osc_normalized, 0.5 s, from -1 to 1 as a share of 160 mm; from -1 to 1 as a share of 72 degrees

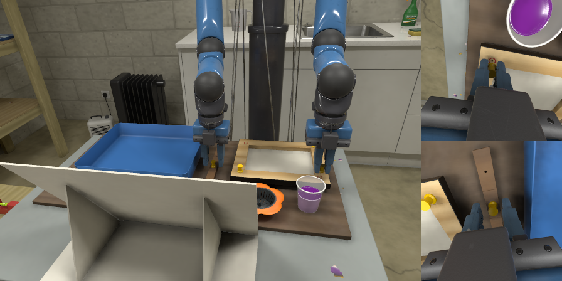R 605 -115 828, 0 0 -100, 0 -100 0, 33. L 641 173 857, 0 0 -100, 1 -100 0, 14. Base. Camera 1291 47 1297, -84 -21 -49, -20 98 -6

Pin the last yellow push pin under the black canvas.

[0.001, 0.001, -0.047, 0.000, 0.000, 0.000, 0.99, 0.000, 0.000, 0.000, 0.000, 0.000, 0.000, 1.00, 0.000, 0.000, 0.000]
